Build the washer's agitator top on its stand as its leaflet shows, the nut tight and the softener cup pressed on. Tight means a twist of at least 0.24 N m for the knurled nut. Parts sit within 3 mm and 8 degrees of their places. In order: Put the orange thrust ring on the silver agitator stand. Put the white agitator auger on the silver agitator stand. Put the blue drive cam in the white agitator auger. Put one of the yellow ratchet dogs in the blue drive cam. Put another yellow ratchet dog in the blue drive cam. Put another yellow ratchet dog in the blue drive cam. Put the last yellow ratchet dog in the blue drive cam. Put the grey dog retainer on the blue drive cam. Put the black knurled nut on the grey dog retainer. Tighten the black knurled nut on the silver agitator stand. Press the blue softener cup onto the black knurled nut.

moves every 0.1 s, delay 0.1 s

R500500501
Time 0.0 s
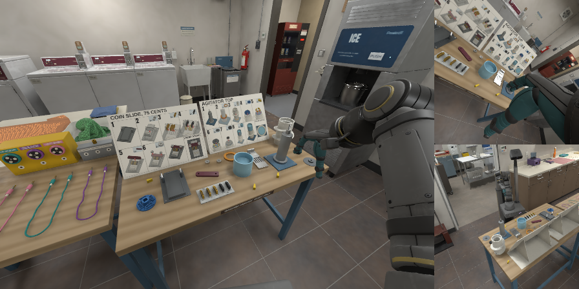C534 R558565326499600500490500600081t513490603i518589604m503589605e534552238

R500498501
R500494501e500494500
R501487501e500487500
R501479501e500479500
R501472501e500474501
R500467501e500471502
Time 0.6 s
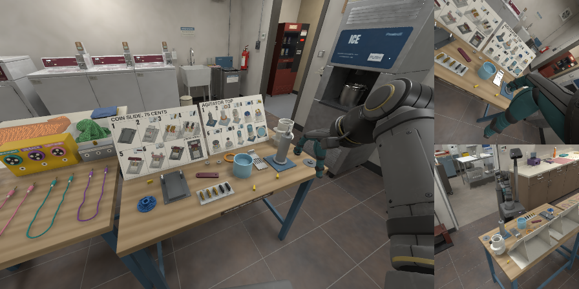C534 R558564326499600500490500600081t513490603i518589604m503589605e534551238

R500466501e500470502
R500467501e500470501
R500469501e500470501
R500470501e500471500
R501472501e500471500
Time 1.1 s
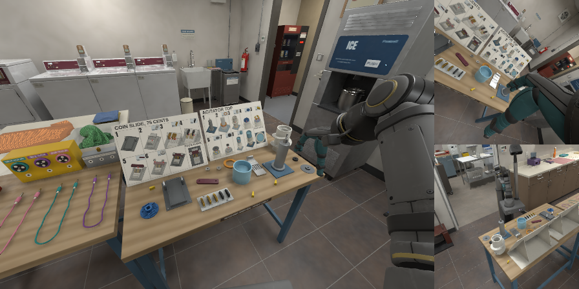C534 R559569330499600500491500600081t513490603i518589604m503589605e535557243

R501472501e500471500
R501472501e500471500
R500471501e500471500
R500472501e500471499
R500471501e500471499
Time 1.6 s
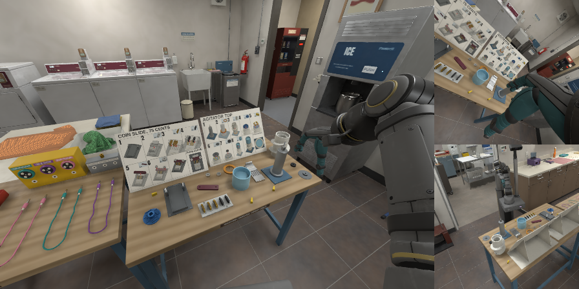C534 R559568330499600500490500600081t513490603i518589604m503589605e536557242

R500471501e500471500
R501471501e500471500
R501471501e500471500
R501474501e500471498
R500480501e500474497
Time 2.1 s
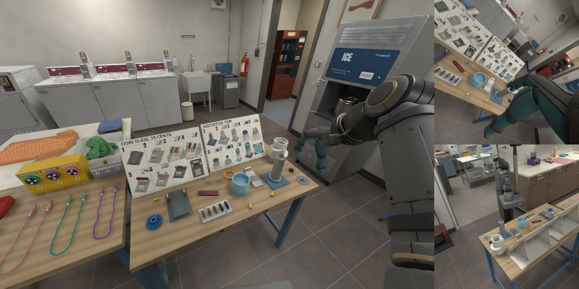C534 R560566329499600500491500600081t513490603i518589604m503589605e536554241

R500488501
hold
hold
hold
hold
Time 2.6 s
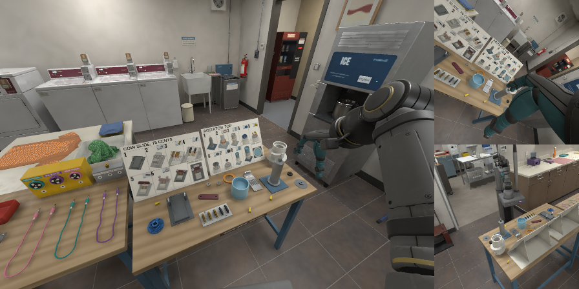C534 R561567328499600500491500600081t513490603i518589604m503589605e538554240

B503496504
B510487513
B520475524
B528465534
B535458542
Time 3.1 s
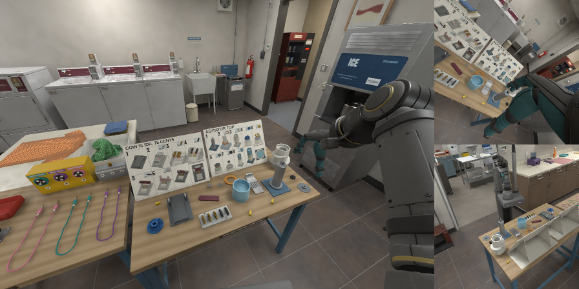C534 R559571331499600500489500599081t513490603i518589604m503589605e535558241

B539453548
B542451551
B541451551
B539454547
B534459541
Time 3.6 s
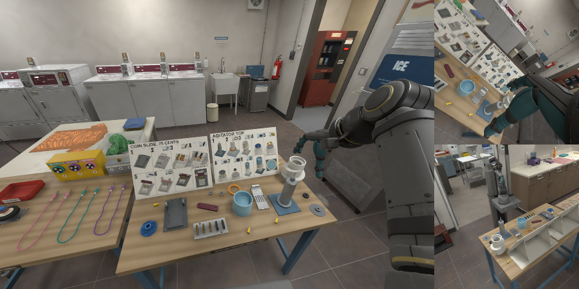C534 R560570329499600500489500599081t513490603i518589604m503589605e535556238

B527468533
B518478523
B508489511
hold
hold
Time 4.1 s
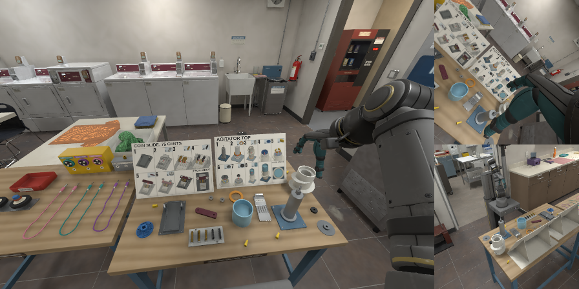C534 R559568330499600499490501600081t513490603i518589604m503589605e535555241

hold
hold
hold
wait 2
Rm500497500
Ri498500500m500480498
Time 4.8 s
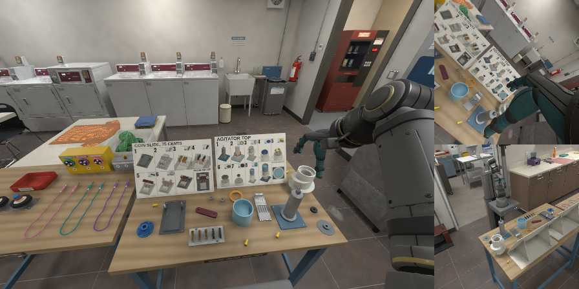C534 R563573329499600500491500600081t513490603i518589604m503589605e539560241

Ri496500500m501457483
Ri496500500m502453463
Ri497500500m501470463
Rm501489477
hold
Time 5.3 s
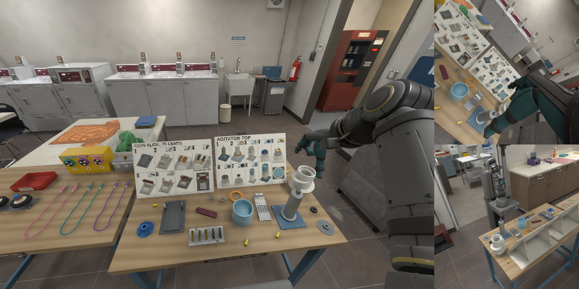C534 R563573329499600500491500600061t513490603i513589604m505538569e539560241

Rm500499495
hold
R500507504500500501500
R499516508500499502500
R499527516499498504500
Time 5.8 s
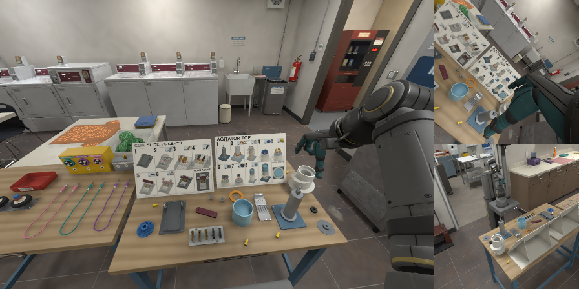C534 R563574330499600500491500600061t513489603i513589604m505536562e539560241

R498536524499498505500
R498543537499497507500
R497546548499497508500
R495547557499496508500
R492547562499496509500
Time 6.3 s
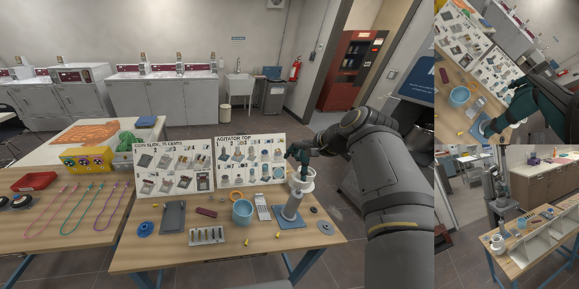C534 R561588341491600498487501599061t513489603i513589604m505536562e541558246

R489545564499496509500
R488544565499497509500
R486545565499497509500
R484547565499496510500
R482549561499496511500
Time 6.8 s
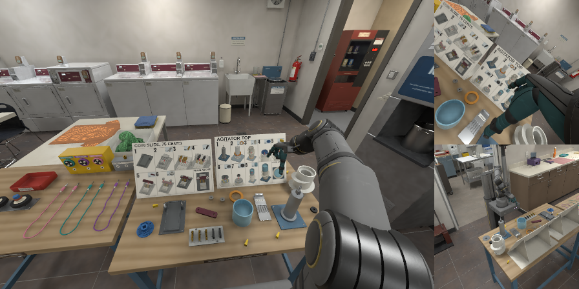C534 R556605365479598495482502598061t513489603i513589604m505536562e543557269

R480550557499495511500
R478553552498495512500
R476556547498495513500
R475561538497495514500
R472565529497494515500
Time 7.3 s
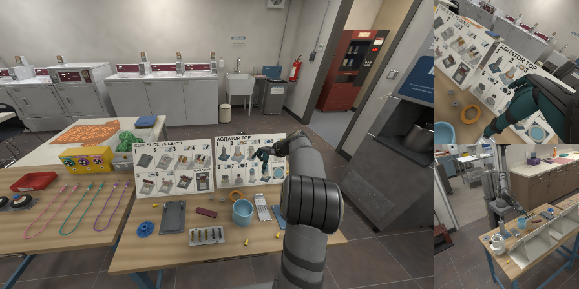C534 R548625386465593489475502597061t513489603i513589604m505536562e544565294

R471568517497494515500
R471569508497494514500
R474569499497495513500
R476569493497495512500
R481564491497496511500
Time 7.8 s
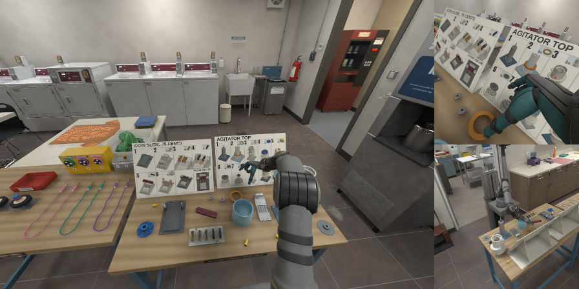C534 R536651390450584481467501594061t513489603i513589604m505536562e548576309

R485558491497497509500
R491547493498498506500
R494537495498498504500
R497524497
R499513499
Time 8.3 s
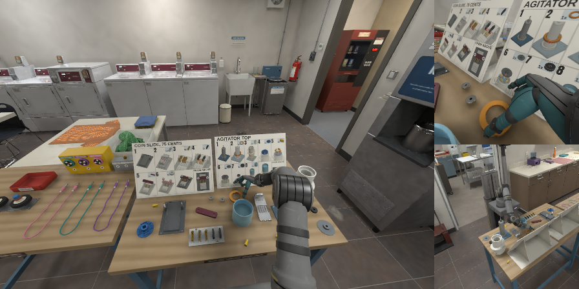C534 R531671387442578476463501593061t513489603i513589604m505536562e551587316

R500505500500500501500
hold
hold
hold
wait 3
R500507499
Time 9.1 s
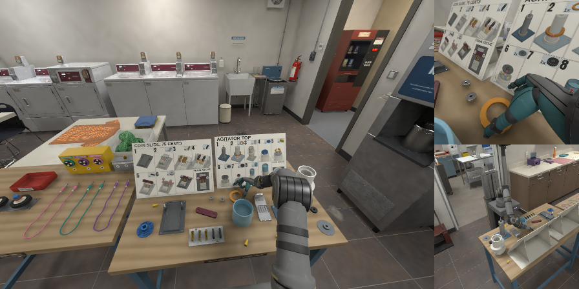C534 R531673387441577476463501593061t513489603i513589604m505536562e552589317

R500515499
R500522499
R501524500
R501522500
R500519499
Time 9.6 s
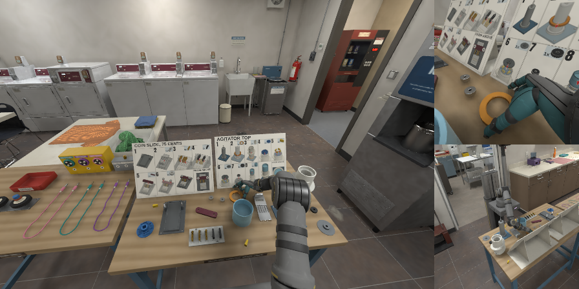C534 R531679387442577476463501593061t513489603i513589604m505536562e553592319

R500513499
hold
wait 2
R500502500
R500503500
Rt498501500
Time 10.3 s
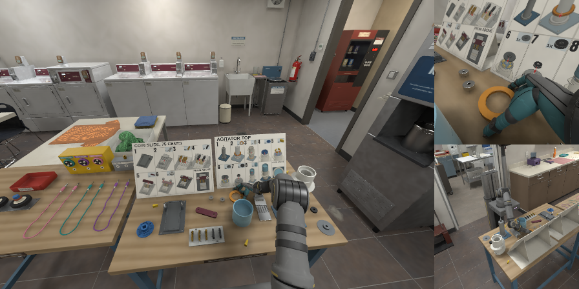C534 R531683387442577476463501593061t514489603i513589604m505536562e554595320

hold
Rt497501500
hold
Rt496502501i499500500
hold
Rt497509502i499498501
Rt498505501i499496501
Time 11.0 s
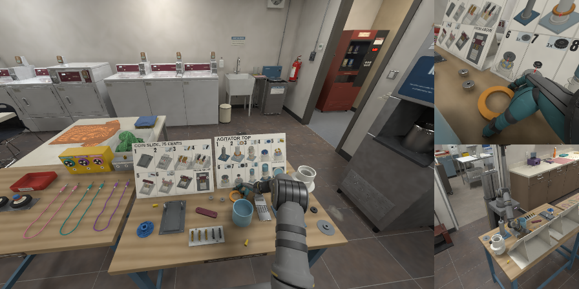C534 R531683387442577476463501593061t514489603i513589604m505536562e554596320

Rt498507501
hold
Ri500491501
Rt497504501i499491501
Rt497502501i499491501
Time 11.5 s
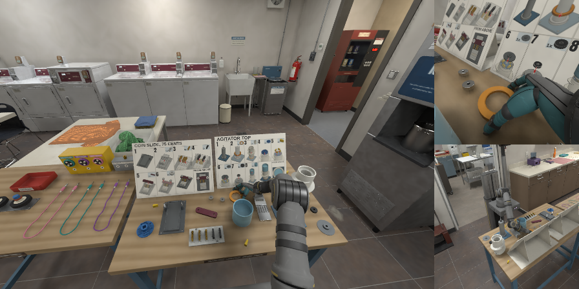C534 R531683387441577476463501593058t515492603i514587604m505536562e554595320

Rt498505501i499491501
Rt498507501i499491501
Ri499491501
Rt498508501i499491501
hold
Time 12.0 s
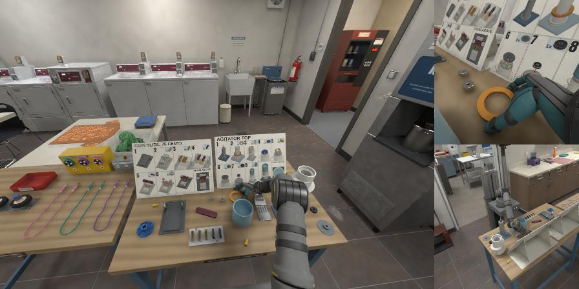C534 R531683387441577476463500593052t516494604i514581605m505536562e554595320

Rt497504501i499495501
Rt497510501i499489501m500500499
R499503499t497516502i499483501m500500497
R499502499t498520501i500479500
R499501499t497519501m500500497
R499498499m500500497
R499492499i500480500
R500484499m500500497e493489496
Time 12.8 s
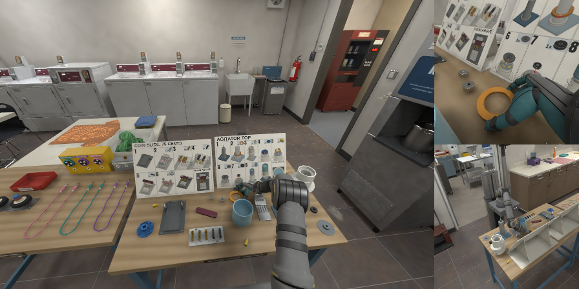C534 R531683387441577476463500593049t515496604i514579605m505537558e554595320

R501472500500501500500
R503462499500502500500t501519501m500500498
R507452496500505500500t502519501m501500498
R514444492500507500500
R523439488500510500500
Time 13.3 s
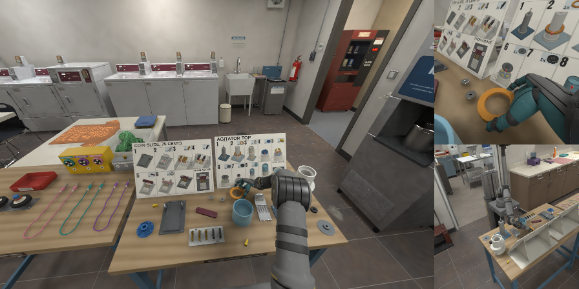C534 R531672387441578477465501594048t513497604i513579605m505537555e551588317

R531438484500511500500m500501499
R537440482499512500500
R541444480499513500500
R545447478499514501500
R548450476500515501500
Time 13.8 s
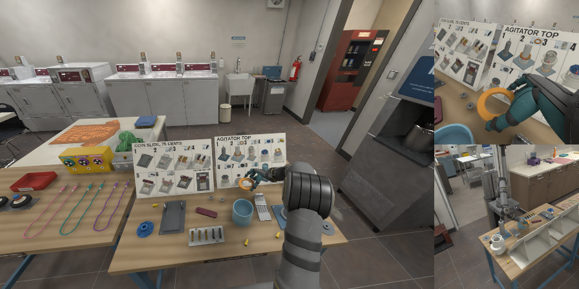C534 R543649382439578486479501598049t514497604i513579605m506538553e551572303

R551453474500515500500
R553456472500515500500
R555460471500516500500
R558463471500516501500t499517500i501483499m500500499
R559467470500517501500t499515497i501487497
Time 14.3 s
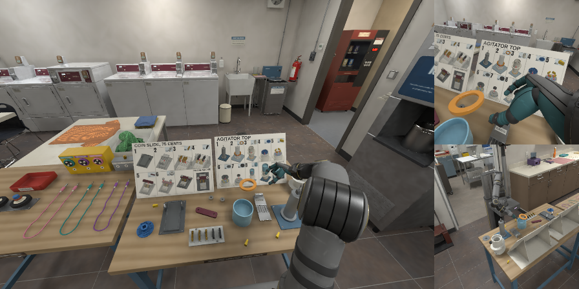C534 R562631372437578500500501600027t515511605i514563605m506538553e552564290

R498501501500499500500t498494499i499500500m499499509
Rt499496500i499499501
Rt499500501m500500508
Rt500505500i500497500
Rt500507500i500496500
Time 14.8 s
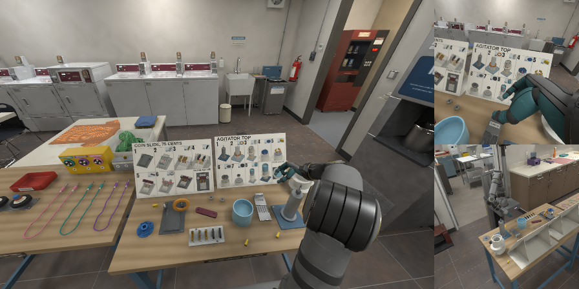C534 R567628370437577502505500600019t513515605i513556605m505536561e552563287

R499500501500500500500t500507500i500496500
Rt500498500i500508500
R500497501t500490500i500515500
R500495500t500484500i500519500
R500491500t500482500i500519500
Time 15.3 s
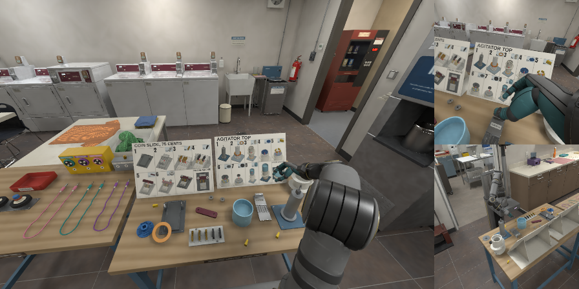C534 R566628370437577502504500600018t513518605i513560605m506537562e552563288

R500489501t500485500i500514500
R501488501
R501489501
R501492500
hold
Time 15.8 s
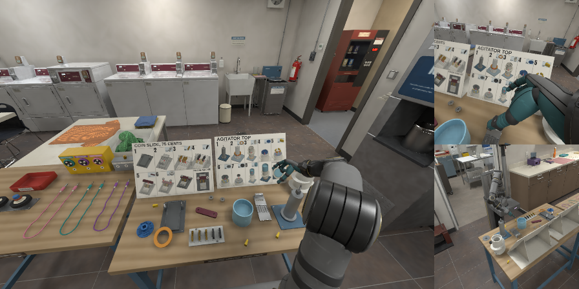C534 R566625371437577502504500600048t513498605i513580606m506537562e551562287

R500498500
hold
hold
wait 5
R496493500500497500500t500495499i500505499
R491486498500494499500t500492498i500509498
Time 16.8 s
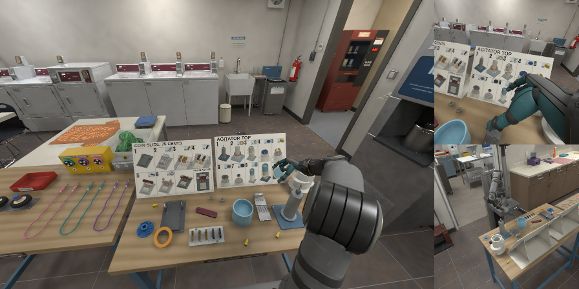C534 R566623370437577502504500600048t513498605i513580605m506537562e551562286

R481480495501489498500
R471478491501485498500
R456482487501482497500
R444488484501479497500t500499500
R434496482501478497500
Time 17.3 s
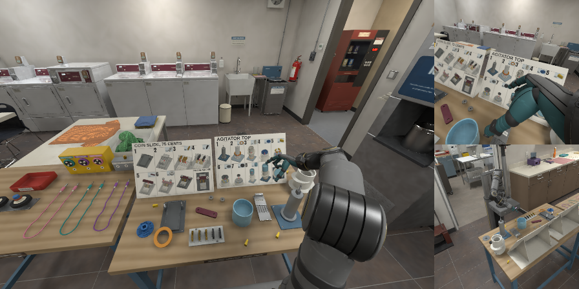C534 R556617367439579493487499599060t513490603i513589604m506537562e549561284

R430502480502478497500
R429507479502479497500
R430510478502480497500
R430514477502480498500
R430516477502480498500
